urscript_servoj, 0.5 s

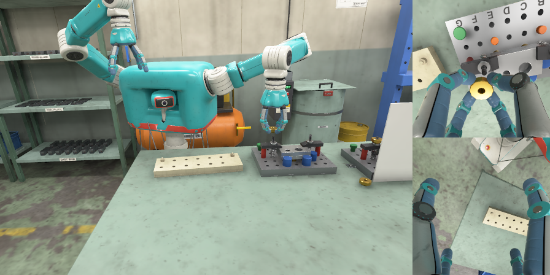R joints 121 20 -53 73 113 -115 -1, 352 40 320, 0 0 -100, 0 100 0, 126, tips 0 -73 123, 72 0 123, 0 72 123, -72 0 123. L joints 72 122 -68 117 -68 85 157, 300 526 129, 0 0 -100, -80 60 0, 23, tips 0 19 123, 19 0 123, 0 -18 123, -18 0 123. Torso joints 358. Base. Camera 1062 601 395, -87 -35 -36, -36 93 -4
servoj([2.1114, 0.3560, -0.9210, 1.2737, 1.9641, -2.0027, -0.0159]) # right
rq_move(0) # right
set_thumb([0.000, -0.073, 0.123]) # right
set_index([0.072, 0.000, 0.123]) # right
set_middle([0.000, 0.072, 0.123]) # right
set_ring([-0.072, 0.000, 0.123]) # right
servoj([1.2635, 2.1291, -1.1843, 2.0407, -1.1869, 1.4828, 2.7319]) # left
rq_move(208) # left
set_thumb([0.000, 0.019, 0.123]) # left
set_index([0.019, 0.000, 0.123]) # left
set_middle([0.000, -0.018, 0.123]) # left
set_ring([-0.018, 0.000, 0.123]) # left
set_torso([0.358])
set_base([0.000, 0.000, 0.0000])

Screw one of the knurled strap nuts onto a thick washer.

servoj([1.2369, 2.1588, -1.2128, 2.0660, -1.1907, 1.4343, 2.7619]) # left
rq_move(238) # left
set_thumb([0.000, 0.006, 0.116]) # left
set_index([-0.002, 0.000, 0.112]) # left
set_middle([0.000, 0.003, 0.111]) # left
set_ring([0.003, 0.000, 0.112]) # left
set_base([0.000, 0.000, 0.0001])
